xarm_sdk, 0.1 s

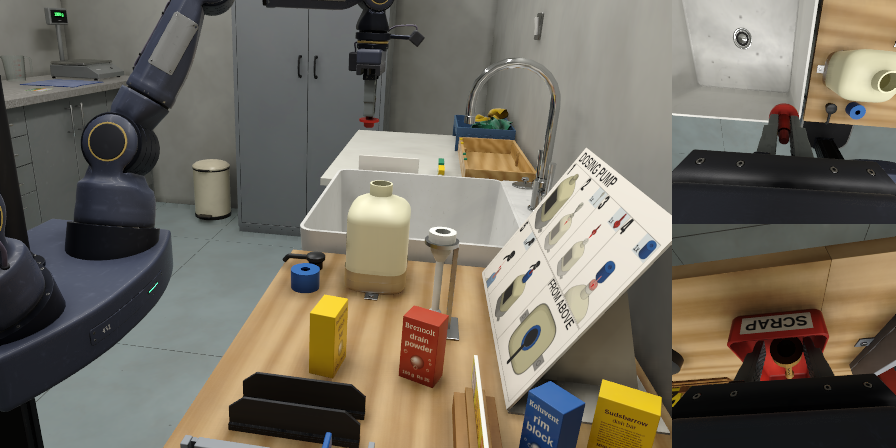R 437 -634 28, 54 -1 -84, 2 100 1, 47. L 490 432 293, 0 1 -100, 0 -100 -1, 14. Base. Camera 618 -718 454, -15 93 -34, 98 17 3
right.set_servo_cartesian([437.4, -634.1, 27.9, 179.6, 32.7, 178.6])
right.set_gripper_position(364)
left.set_servo_cartesian([489.6, 431.8, 293.2, -179.7, 0.0, -0.1])
left.set_gripper_position(108)
base.move(0.0, 0.0, 0.0)

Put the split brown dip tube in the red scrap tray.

right.set_servo_cartesian([437.4, -634.3, 30.8, 179.7, 32.8, 178.6])
right.set_gripper_position(421)
left.set_servo_cartesian([489.5, 431.9, 293.3, -179.7, 0.0, -0.1])
left.set_gripper_position(1)
base.move(0.1, 0.1, 0.0)
